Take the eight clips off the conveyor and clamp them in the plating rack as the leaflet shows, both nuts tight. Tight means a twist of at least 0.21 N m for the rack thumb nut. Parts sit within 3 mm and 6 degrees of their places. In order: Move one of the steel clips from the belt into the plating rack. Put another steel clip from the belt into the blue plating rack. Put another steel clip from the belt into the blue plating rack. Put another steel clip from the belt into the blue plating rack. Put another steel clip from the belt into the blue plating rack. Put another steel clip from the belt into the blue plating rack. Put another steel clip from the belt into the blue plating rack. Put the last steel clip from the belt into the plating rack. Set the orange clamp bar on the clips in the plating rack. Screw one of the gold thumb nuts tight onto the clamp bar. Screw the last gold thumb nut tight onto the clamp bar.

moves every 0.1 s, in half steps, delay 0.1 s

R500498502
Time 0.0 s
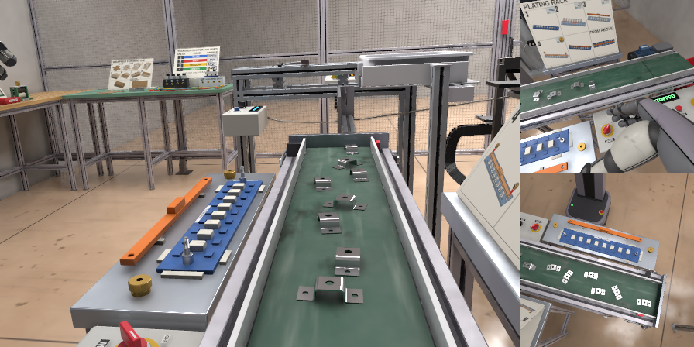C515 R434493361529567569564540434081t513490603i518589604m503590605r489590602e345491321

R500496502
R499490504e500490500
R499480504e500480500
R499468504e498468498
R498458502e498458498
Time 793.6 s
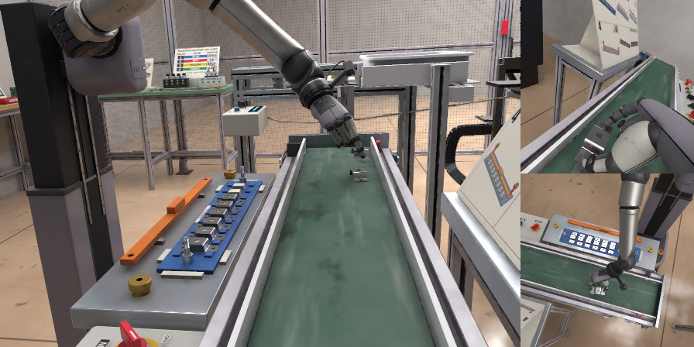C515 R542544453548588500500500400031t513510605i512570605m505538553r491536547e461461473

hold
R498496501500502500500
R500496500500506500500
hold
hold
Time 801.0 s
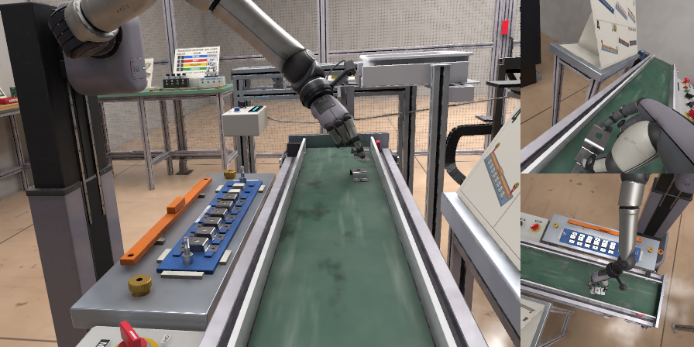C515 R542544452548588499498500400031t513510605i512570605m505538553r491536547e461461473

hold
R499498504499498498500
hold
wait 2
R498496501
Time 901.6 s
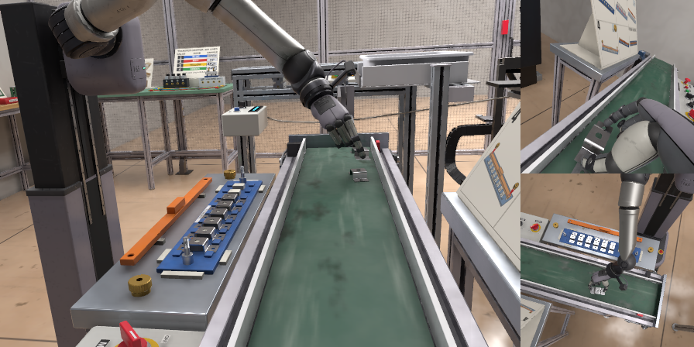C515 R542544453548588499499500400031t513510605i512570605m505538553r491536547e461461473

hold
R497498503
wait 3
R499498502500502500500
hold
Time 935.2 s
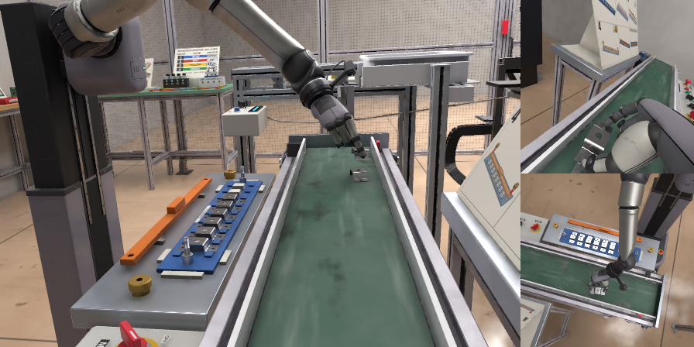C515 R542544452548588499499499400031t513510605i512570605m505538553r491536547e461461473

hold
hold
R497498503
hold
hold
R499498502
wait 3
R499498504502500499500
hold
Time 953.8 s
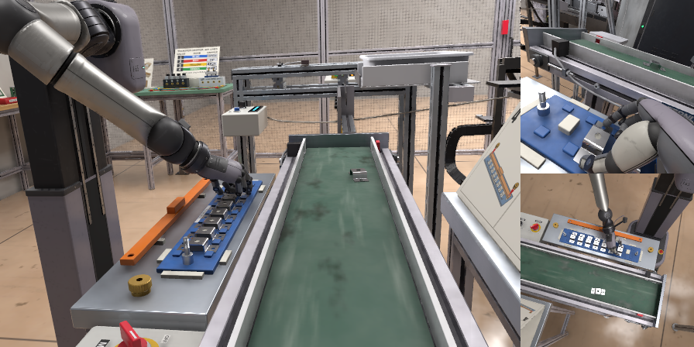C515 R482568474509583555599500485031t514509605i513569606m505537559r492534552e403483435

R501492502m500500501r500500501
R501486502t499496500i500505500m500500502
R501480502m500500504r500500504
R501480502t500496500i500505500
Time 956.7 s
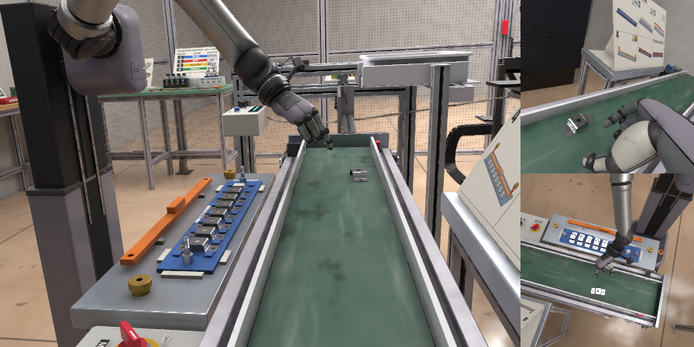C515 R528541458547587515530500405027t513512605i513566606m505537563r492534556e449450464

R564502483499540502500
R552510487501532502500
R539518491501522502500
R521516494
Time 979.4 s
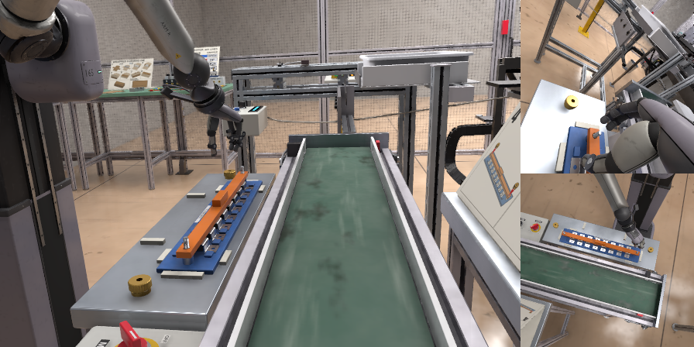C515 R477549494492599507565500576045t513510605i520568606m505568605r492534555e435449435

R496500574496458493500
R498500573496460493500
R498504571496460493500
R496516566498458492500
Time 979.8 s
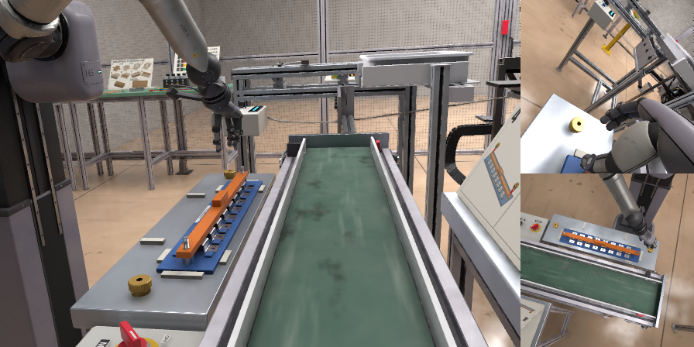C515 R477550507495600502544500590045t513510605i520568606m505568605r492534555e441451442

R496534553498458492500
R498544536498464492500
R500546521498474494500
R498536509501484496500
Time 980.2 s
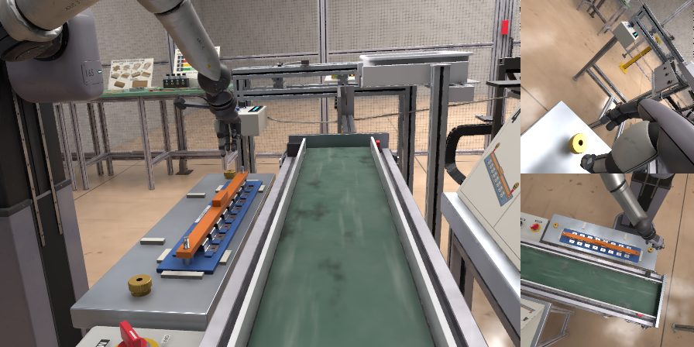C515 R477556515499600500520501598045t513510605i520568606m505568605r492534555e447459446

R497522505
hold
hold
hold
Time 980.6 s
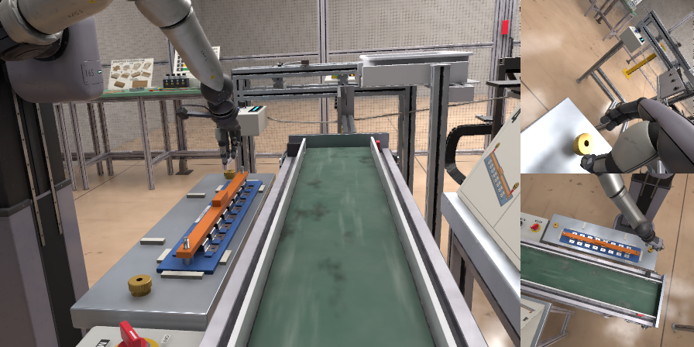C515 R476560516500600500516500599045t513510605i520568606m505568605r492534555e449464446

hold
R500498500
R500504500t500503500i500499500m500498500
R502516501t500509499i500496499m500496499r500500499
R503530503t500503500i500498500m500498500r500499500
R503540503498500501500t500509499i500495499m500495499r500500499
R501542502t500497500i500501500m500501500r500500501
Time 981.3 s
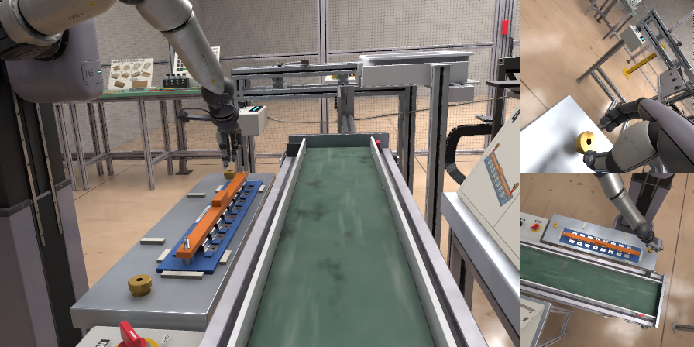C515 R477562516500600500516500599037t513516604i520566605m505565605r492534555e450467447

R500532500i500501500m500501500
R500520500
hold
R499502502
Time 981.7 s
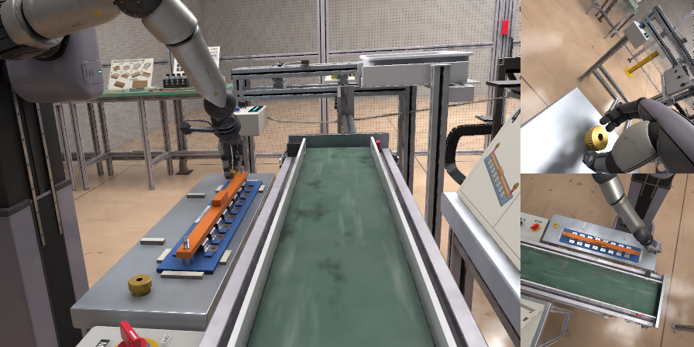C515 R477569516500600500516500599039t513514604i520566605m505566605r492534556e451472448

hold
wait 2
Rt500505500i500495500m500495500
hold
Ri500495500
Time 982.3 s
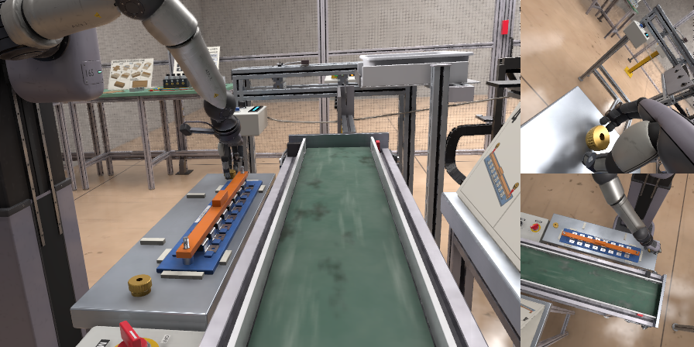C515 R477569516500600500516500599039t513514604i520565605m505565605r492534556e451472448

Rt500504500i500495500m500495500
Ri500495500m500495500
Rt500503500i500495500
Rt500501500i500499500m500495500
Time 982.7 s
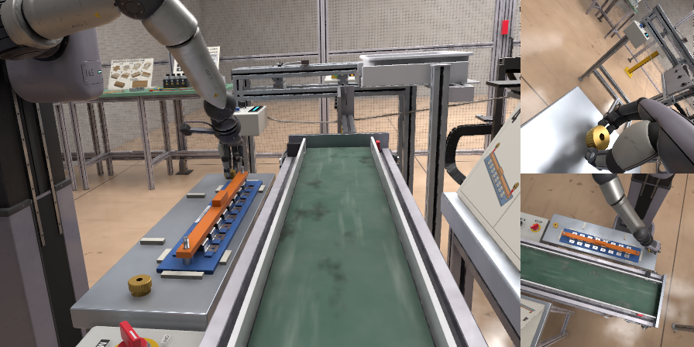C515 R477569516500600500516500599027t513519604i520559605m505559605r492534556e451472448

Rt500504499i500499499m500499499r500500499
Rt500510498i499496499m500497499r500500498
Rt501517496i499492498m499494497r500500497
R498490501500498500500
R499474502500494500500t501516496i499491498m500492497r500500498
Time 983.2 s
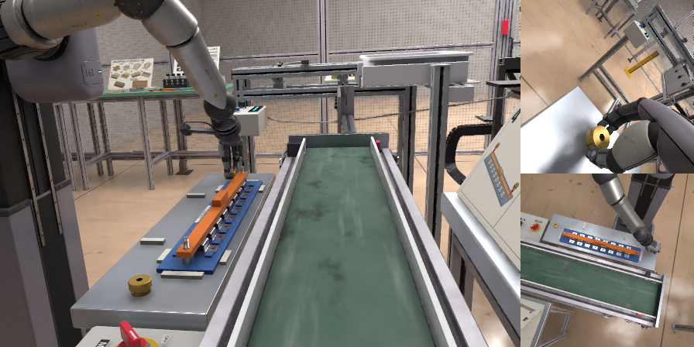C515 R477569516500600500516500599024t513521604i520557605m505557605r492534554e451472448

R499460502500486500500m500491498r500500498
R499454502500474500500r500500498e491488484
R500454500500464500500r500500498e493500481
R501452498500458500500e493502481
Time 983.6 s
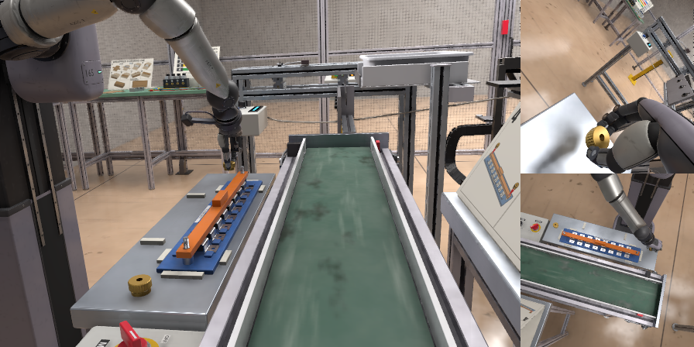C515 R477562516500600499505501600023t513521604i520557605m505556605r492534551e450470446

R504454491500456500500m500492497r500500498e496508485
R506460484500456500500e496510487
R509468474500456500500
R513478467500456500500r500501498
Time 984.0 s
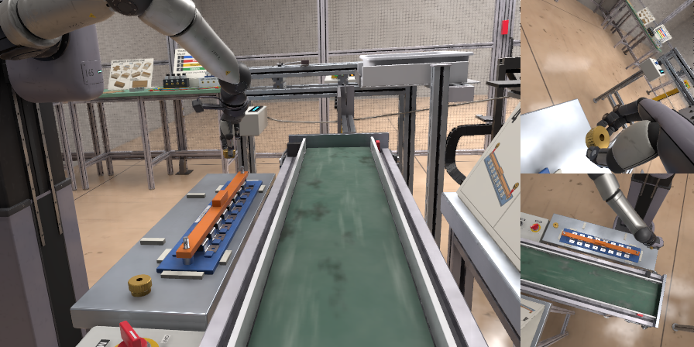C515 R478555514500600500477500597023t513521604i520557605m505556605r492534549e449470443

R516488462501456502500
R518496460501456502500
R518498462500456500500
R518498460500456500500t502516496r500501499
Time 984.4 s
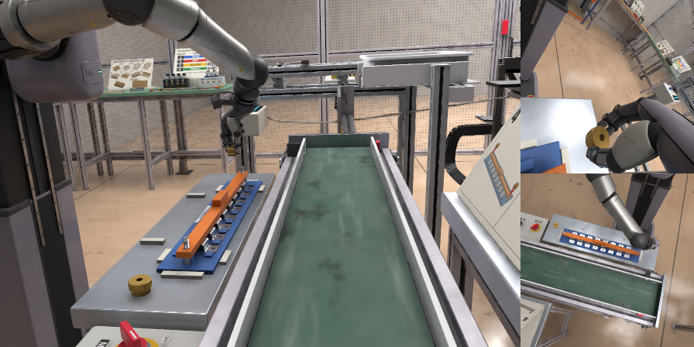C515 R481553507500600500451500587023t513521604i520557605m505556605r492535548e449474442

R518498462500458500500
R518500460498458501500
R513506467498462499500
R508514479499472498500
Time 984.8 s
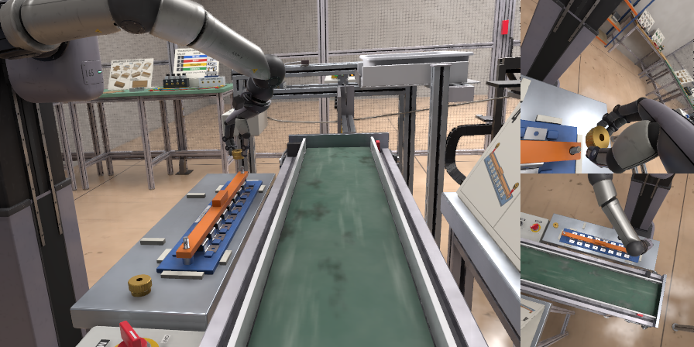C515 R485553499500600500430500571023t513521604i520557605m505556605r492536547e450477444

R503514489500482500500
R501508496
hold
hold
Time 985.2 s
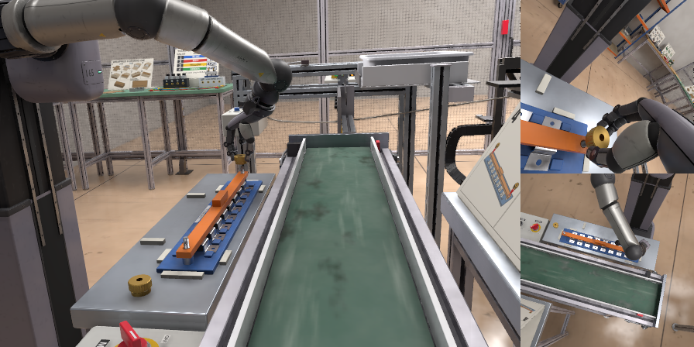C515 R486555497500600500423500563023t513521604i520557605m505556605r492536547e451480447

hold
R499502504
R501506504
R501510504
R501512504
R499514502499500498500
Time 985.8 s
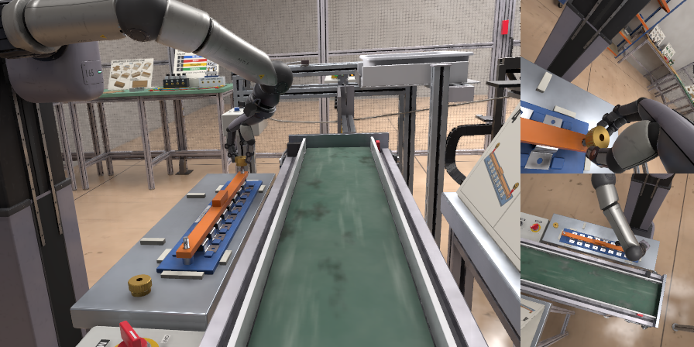C515 R486556497500600500423500563023t513521604i520557605m505556605r492536547e452481448

R499514502
R499512502
R499510502
R499506502
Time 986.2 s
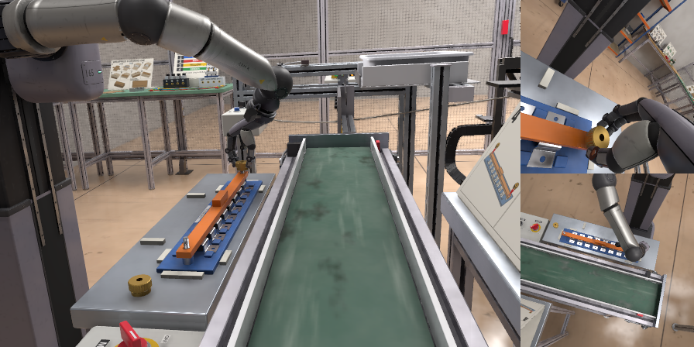C515 R486559497500600500423500563023t513521604i520557605m505556605r492536547e452482448

R499502502
hold
hold
R499502502500544500500
R500502500500590500500
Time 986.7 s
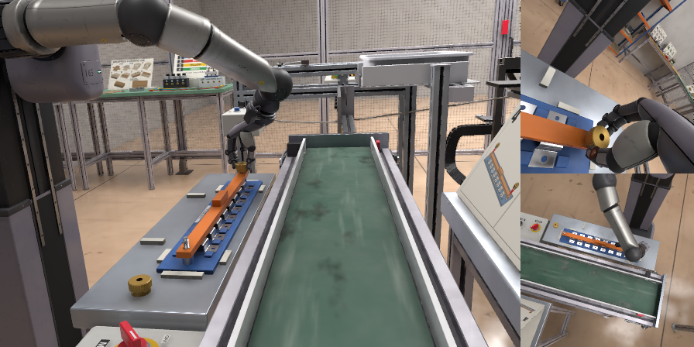C515 R486560497500600500423500563023t513521604i520557605m505556605r492536547e452482448

R500502500500620500500
R500502500500628500500
R501502502501630502500
R499502502502630501500
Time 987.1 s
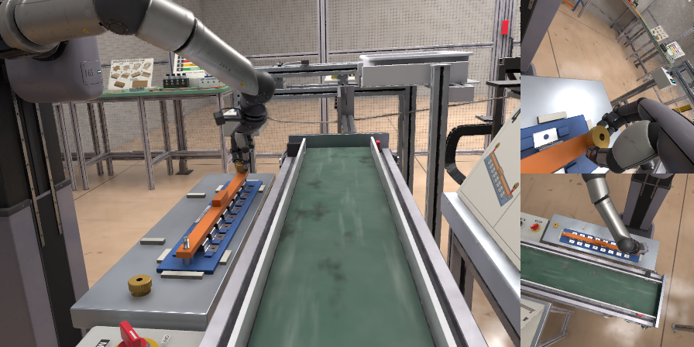C515 R486560497501600499474501597022t513521604i520557605m505555605r492536547e446477437

R497502505502630501500
R497500505502630499500
R499500504500630500500
R500500500500630500500
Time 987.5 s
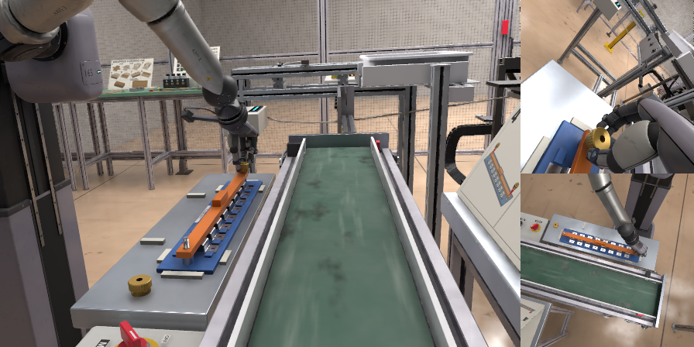C515 R486560498499600500552500586022t511519605i520554605m505555605r492536547e445460441

R499500498498630499500t506519495i499496499m500495498
R499500498498630499500e494462676
R499500498498624499500t507519495
R499500498498616499500e482496626
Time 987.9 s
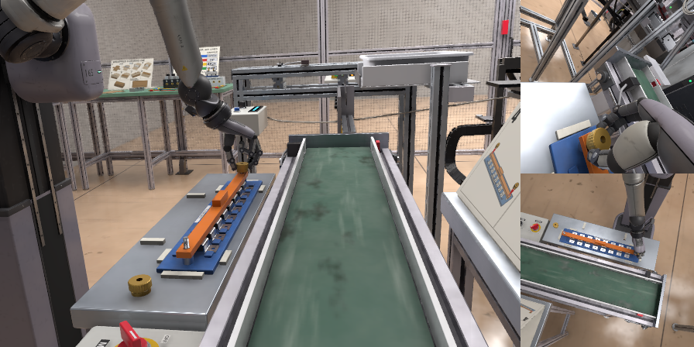C515 R486560497499600501597501523022t510520604i520554605m505555605r492536547e446447471

R501500502498614499500e496512566
R501500502499618498500e520534496
R499502502500622500500e536554458
R497502503501626502500e539566455
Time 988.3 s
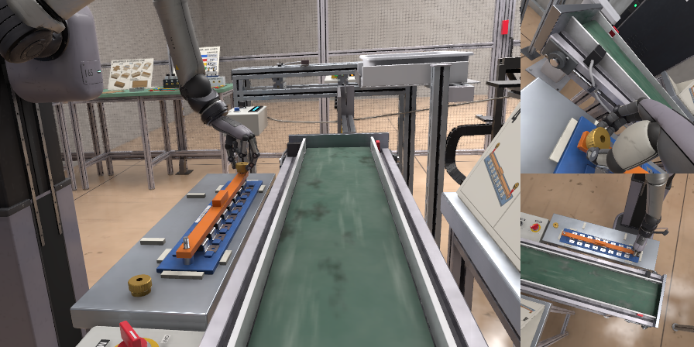C515 R486560497501600501588499452023t511520604i520555605m505556605r492536547e446448485

R497500503499630504500i499493498m500493497e536574467
R497500503501630504500
R497502503501630502500
R497502503501630502500
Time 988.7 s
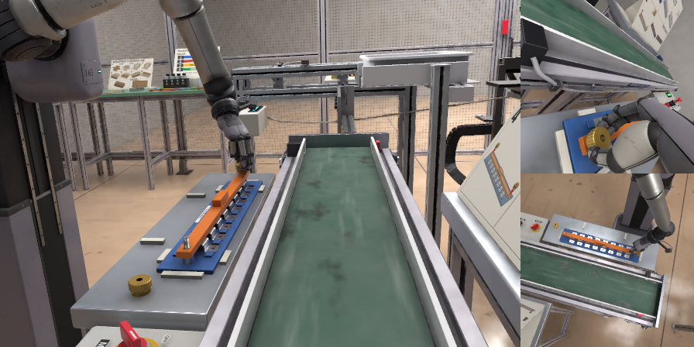C515 R486560497501600500528500404022t512521604i520556605m505556605r492536547e452460478

R497500503501630502500
R499500502501630502500
R499500502500630500500
R499500502500630500500
